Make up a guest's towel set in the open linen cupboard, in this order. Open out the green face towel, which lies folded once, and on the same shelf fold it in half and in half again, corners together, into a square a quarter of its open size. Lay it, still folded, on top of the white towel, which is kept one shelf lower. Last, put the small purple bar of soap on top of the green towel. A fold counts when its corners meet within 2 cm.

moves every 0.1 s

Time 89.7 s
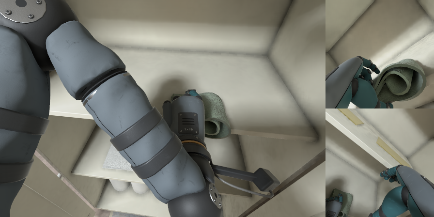C545 R512486289512594531519467592096t515488623i521606624m504606625r487607622l472604602e556485237 L511571320502572569498569428047t515496623i515412623m506457574r490459565l478460559e464515295

Lt500490486i501511483
Lt501489489i500506493
Lt500494498i500504499m500500499r500500499
Lt500497495i500502496m500499500r500501501
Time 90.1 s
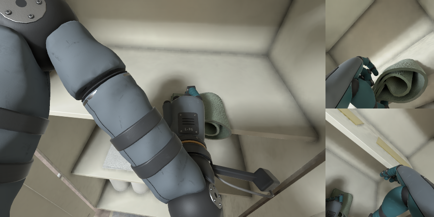C545 R512486289512594531519467592096t515488623i521606624m504606625r487607622l472604602e556485237 L511571320502572569498569428031t516485613i516421613m506457574r490459565l478460559e464515295

Lt499498497i500502498m500500499r500501500
Lt500494496i500504499m500500498r500500498l501500498
Lt500501499i500499500m500500501r500500501l501501500
Lt500500501i500502498m500500501r500499500
Lt500502498i500498497r500500501
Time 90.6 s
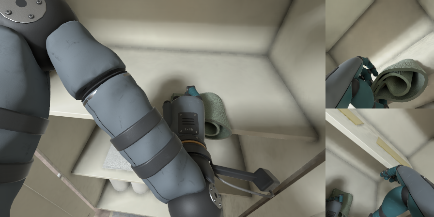C545 R512486289512594531519467592096t515488623i521606624m504606625r487607622l472604602e556485237 L511571320502572569498569428028t516483609i516424609m506456574r490460565l479461559e464515295

Lt500499499i500499500
Lt501493496i501505497m500500497r500500498l500499498
Lt500501499i500499499m500500501r500500501l500500501
Lm500500501r500500501l500500501
Lt500505501m500500502
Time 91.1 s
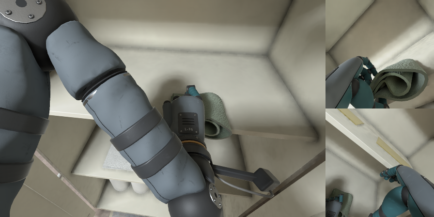C545 R512486289512594531519467592096t515488623i521606624m504606625r487607622l472604602e556485237 L511571320502572569498569428028t516483607i516423607m506456574r490460566l479461559e464515295

Lt500502500
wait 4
Lt500497499i500503500
Lt500495499i500505500
Li501505500
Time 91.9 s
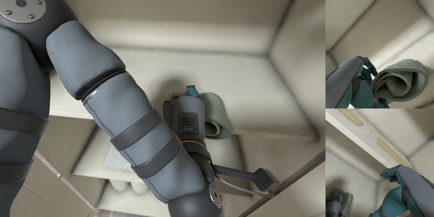C545 R512486289512594531519467592096t515488623i521606624m504606625r487607622l472604602e556485237 L511571320502572569498569428025t516481606i516426607m506456575r490460566l479461560e464515295

Lt501496500i501505500
Lt501497500i501505500
Li500505500
Lt500498500i500505500
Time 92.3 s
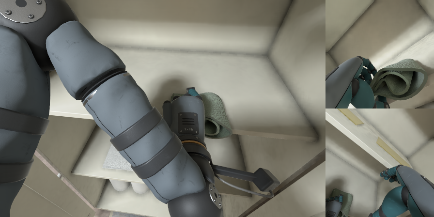C545 R512486289512594531519467592096t515488623i521606624m504606625r487607622l472604602e556485237 L511571320502572569498569428019t517478606i517432607m506456575r490460566l479461560e464515295

Lt500497500i500505500
Lt501496500i501505500
Lt501496500i501505500
Lt501495500i501505500
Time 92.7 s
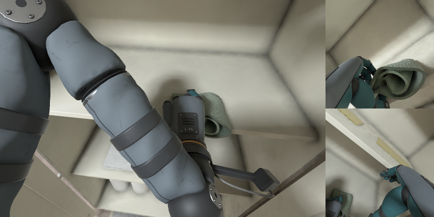C545 R512486289512594531519467592096t515488623i521606624m504606625r487607622l472604602e556485237 L511571320502572569498569428013t517475607i518437608m506456575r490460566l479461560e464515295

Lt500495500i500505500
Lt500495500i500505500
Lt500500499i501506499
Li501507499
Lt501495498i501504497m500500499
Lt501491497i501506495m500500497r500500497l500500498
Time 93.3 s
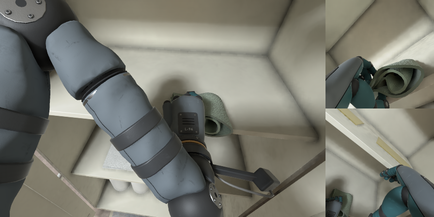C545 R512486289512594531519467592096t515488623i521606624m504606625r487607622l472604602e556485237 L511571320502572569498569428010t517474607i518441609m506456574r490460566l479461560e464515295

Lt501488496i502510494l501500497
L499499499499500500500m500500497r500500497
L499492498496500500500t501490496m500500497r500500497l501499497
L499486497493500500500m500500497r500500497
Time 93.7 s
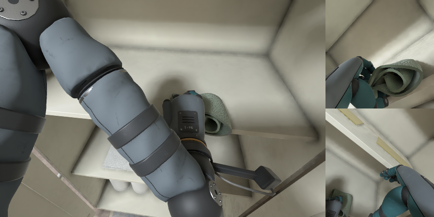C545 R512486289512594531519467592096t515488623i521606624m504606625r487607622l472604602e556485237 L510570319502574567497567426006t518469606i519441608m506454572r490460562l479461556e462514295

L499482497491500500500i502511494m500500497r500500497l500500498
L499482497491500500500t500491496m500500497r500500497l500500498
L499483497492500500500m500500497l500500498
L500485497493500500500t500491496m500500497r500499497l500499498
